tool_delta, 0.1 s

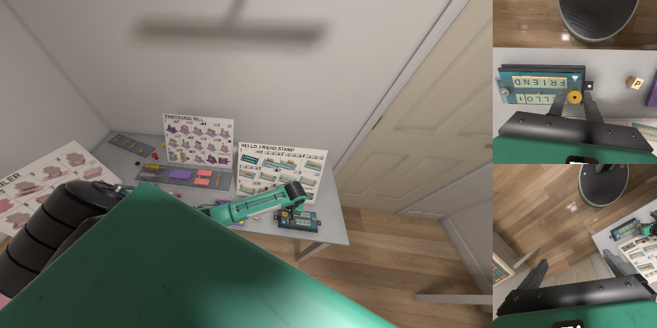R 528 333 36, 0 100 0, -88 0 48, 110. L 183 768 300, 0 100 0, -96 0 29, 35. Base. Head 29 52. Camera 827, 0 78 62, 100 0 0

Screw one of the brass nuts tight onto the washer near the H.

R500500500 L500499500500500459500 B500500500
